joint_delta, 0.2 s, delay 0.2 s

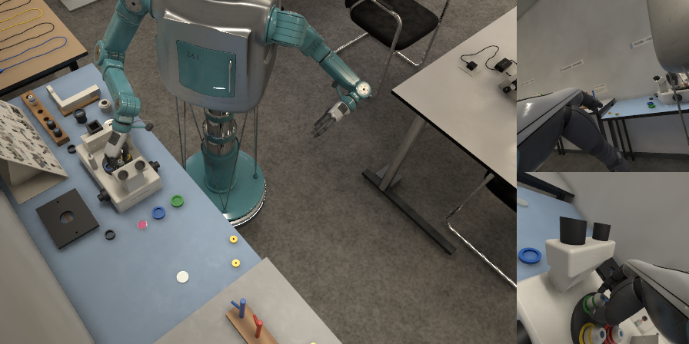R joints 6 32 -33 117 -3 -80 59, 400 -232 128, 0 0 -100, 95 -30 0, 15, tips 14 25 124, 17 67 125, 6 44 71. L joints -46 4 59 82 124 -94 -88, 45 399 150, 46 -58 -67, -83 -1 -55, 96, tips 15 12 123, 21 -106 124, 4 -106 125. Torso joints 421. Base. Camera 1150 403 1471, -54 -10 -84, -27 96 6

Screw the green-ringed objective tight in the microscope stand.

R500500500500500500500487t487510500i512491500m500500499 B500500500
